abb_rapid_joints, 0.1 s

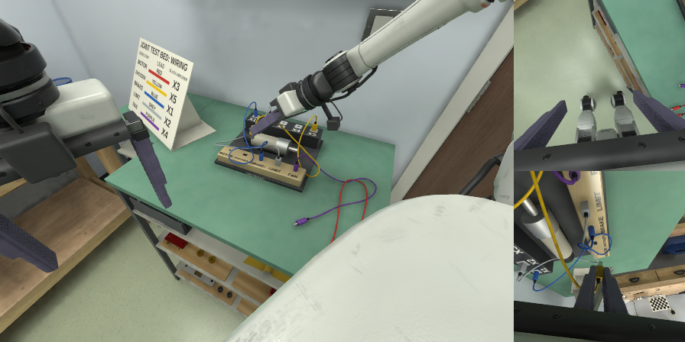R joints -20 136 -17 109 -143 -15 98, 530 -390 151, 65 30 -70, -18 95 24, 13. L joints 112 12 -85 95 -68 97 -94, 373 -10 244, 0 0 -100, 0 -100 0, 128. Torso joints 357. Base. Head -40 44. Camera 133 -53 490, 55 -47 -69, -65 -76 0
T_ROB_R: MoveAbsJ [-20.4,135.6,-16.9,109.3,-142.7,-15.4,97.8], vmax, fine, tool0;
T_ROB_R: g_MoveTo 13.0;
T_ROB_L: MoveAbsJ [112.0,11.7,-84.7,95.5,-67.5,97.2,-93.8], vmax, fine, tool0;
T_ROB_L: g_MoveTo 128.0;
Set_torso [356.8];
Set_base [0.0,0.0,0.0];
Set_head [-40.2,43.9];

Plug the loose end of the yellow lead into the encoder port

T_ROB_R: MoveAbsJ [-29.9,144.4,-11.3,105.6,-145.1,-16.1,96.0], vmax, fine, tool0;
T_ROB_R: g_MoveTo 0.0;
T_ROB_L: MoveAbsJ [112.0,11.6,-84.7,95.3,-67.5,97.2,-93.8], vmax, fine, tool0;
